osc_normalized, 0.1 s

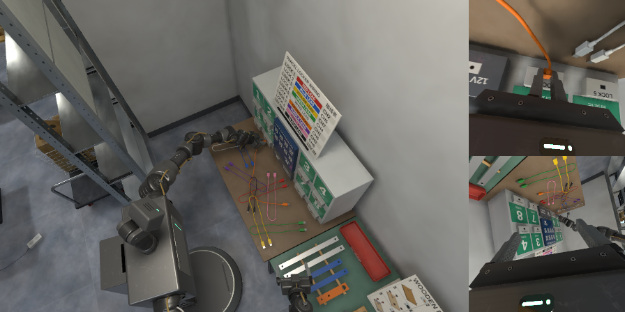R 539 -172 320, 18 80 -57, -98 22 0, 110. L 662 620 62, 67 12 -73, -16 99 1, 15. Base. Camera 378 -339 1643, 5 50 -86, 96 -26 -10

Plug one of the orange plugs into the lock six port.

[0.000, 0.000, 0.000, 0.000, 0.000, 0.000, -1.00, 0.000, 0.000, 0.000, 0.000, 0.000, 0.000, 1.00, 0.000, 0.000, 0.000]
